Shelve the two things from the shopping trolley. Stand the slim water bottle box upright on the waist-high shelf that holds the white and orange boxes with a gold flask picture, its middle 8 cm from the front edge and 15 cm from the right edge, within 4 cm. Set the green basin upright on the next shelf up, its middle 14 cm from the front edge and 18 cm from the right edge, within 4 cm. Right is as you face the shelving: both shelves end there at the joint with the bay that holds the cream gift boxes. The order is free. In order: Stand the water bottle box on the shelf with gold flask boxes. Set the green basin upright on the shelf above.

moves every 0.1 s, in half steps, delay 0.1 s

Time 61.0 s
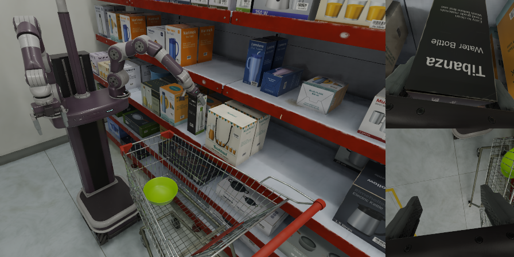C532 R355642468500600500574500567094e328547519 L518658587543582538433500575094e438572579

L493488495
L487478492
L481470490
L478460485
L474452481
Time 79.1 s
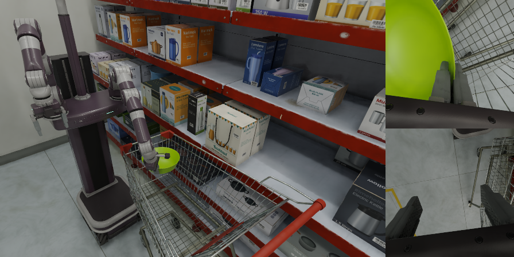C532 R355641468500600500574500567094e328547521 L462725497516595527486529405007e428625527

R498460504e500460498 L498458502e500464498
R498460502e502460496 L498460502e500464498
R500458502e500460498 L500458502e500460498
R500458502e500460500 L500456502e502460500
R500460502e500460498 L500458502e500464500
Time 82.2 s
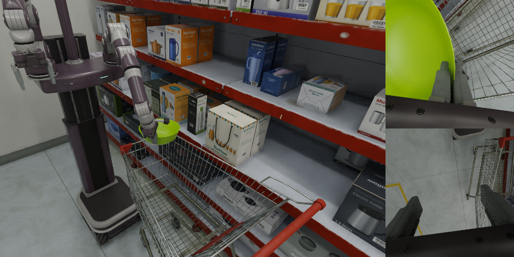C532 R355591468500600500574500567094e328495520 L462673497517595527486529405007e428572528

L502446516502504500500
L502432520502504500500
L501420522504506500500
L503414523504506500500
L505414523504504500500
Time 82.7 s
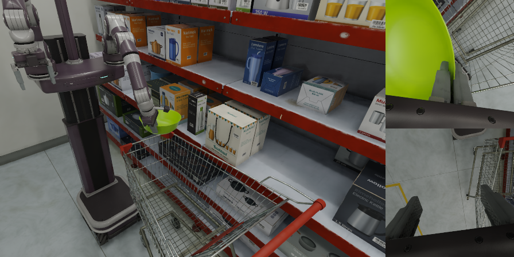C532 R355591468500600500574500567094e328495519 L462656501518595527482530406007e426554533

L505414525504504500500
L507416527502506498500
L510420533502506498500
L516422538504508500500
L523428545504508500500
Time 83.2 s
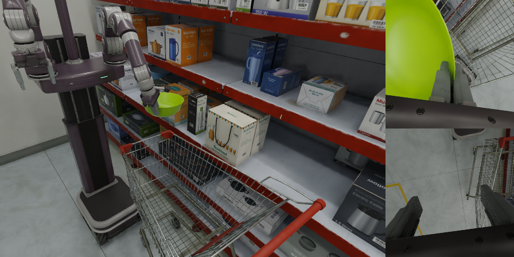C532 R355591468500600500574500567094e328495519 L465634509520594527477531408007e424537542

L526434553504508500500
L530438558504508498500
L531442560504508498500
L531444560504508498500e495468546
R498498502 L531444560504508498500
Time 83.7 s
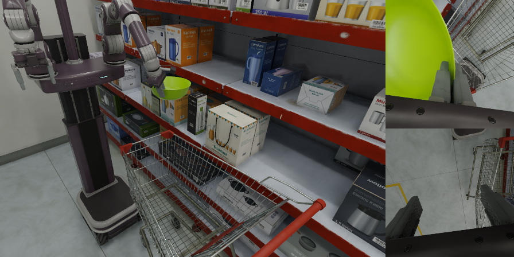C532 R355591468500600500574500567094e328496520 L472617523523594527469533411007e423525555

L533444560504508498500
L535448562504508498500
L539460565504508500500
L545470568504508500500
L548484570504508498500
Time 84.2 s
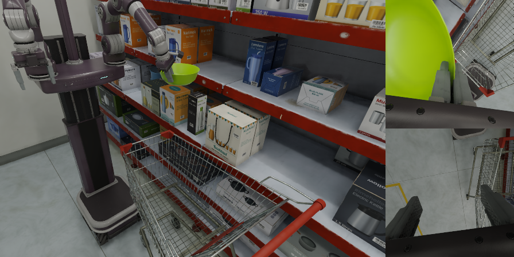C532 R355591468500600500574500567094e328496520 L482605540525593527462535414007e423518566

L550492570502506498500
L552498570502506498500
L552500570
L552498570502504496500
L552498570502506496500
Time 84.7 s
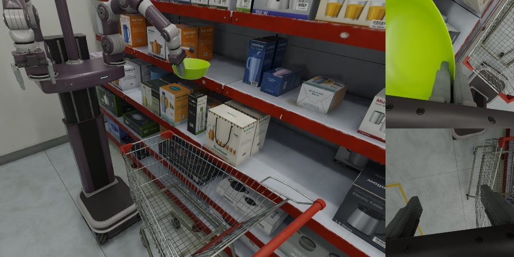C532 R355591468500600500574500567094e328496520 L497604559527593526458535417007e428518573

L551498568504506498500
L551498568504506498500
Re500498500 L553498568502506498500e525516525
L549500568502506498500
L542500559502504496500
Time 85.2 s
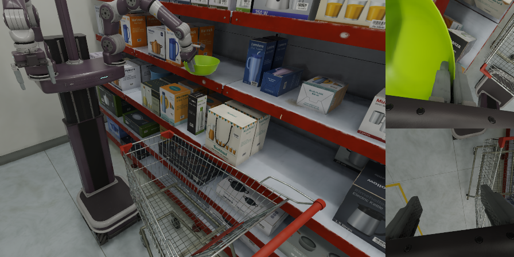C532 R355591468500600500574500567094e328496520 L511605578528592525453537420007e435521580

L535498548502504496500
L526498537
L517498526
L509496513
hold
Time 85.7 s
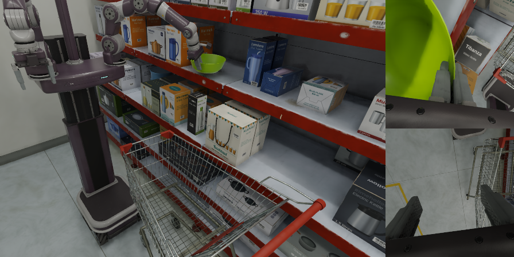C532 R355591468500600500574500567094e328496520 L519605588530592526451538421007e440523583

L498496502
hold
hold
hold
L496496500
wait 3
L502500504
L505502511
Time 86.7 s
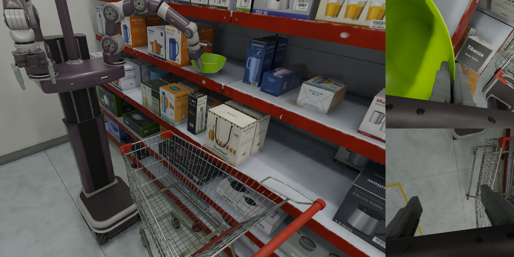C532 R355591468500600500574500567094e328496520 L519605588530592526451538421007e440523583

L512502516
L518504518
L523508525
L527508529
L527510529
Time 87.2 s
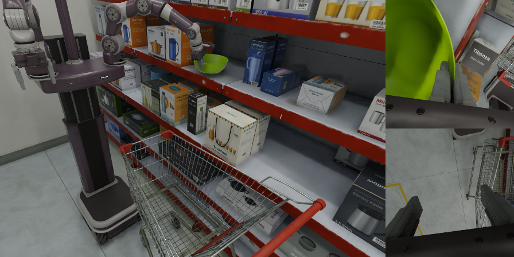C532 R355591468500600500574500567094e328496520 L525607594530592526451538421007e445526585

L529510529
L529508529
L527508529
L523508525
L520508518
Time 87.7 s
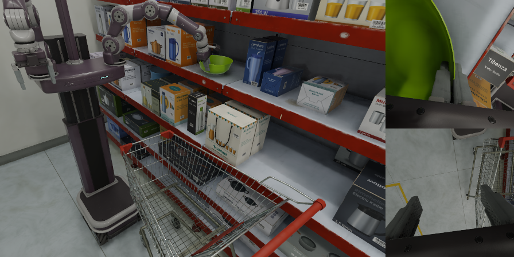C532 R355591468500600500574500567094e328496520 L533611602530592526451538421007e452532589

L511508511
L503508506
hold
hold
hold
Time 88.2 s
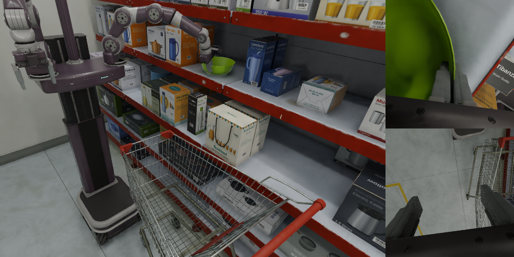C532 R355591468500600500574500567094e328496520 L536614604530592526451538421007e454534589

hold
L496500500
L496502500
hold
hold
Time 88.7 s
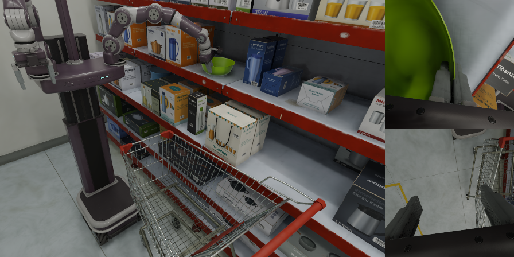C532 R355591468500600500574500567094e328496520 L536614604530592526451538421007e454535589

L496500502
L496504502
hold
hold
L498504502
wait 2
